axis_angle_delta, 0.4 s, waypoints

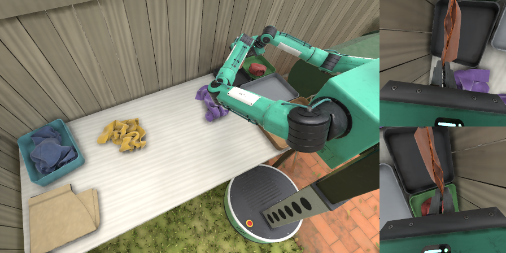R 759 -129 212, 42 9 -90, 91 0 42, 4. L 755 -6 212, 42 -9 -90, -91 0 -42, 3. Base. Camera -49 704 1067, 47 -25 -85, -44 -90 2

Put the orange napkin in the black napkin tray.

right position: 2.8 -0.9 -0.1; rotation: -0.07 -1.00 0.04 2.0; gripper: 0.3
left position: 2.8 -1.0 -0.2; rotation: 0.10 -1.00 0.02 1.8; gripper: 0.3
base: 0.0 0.0 0.0
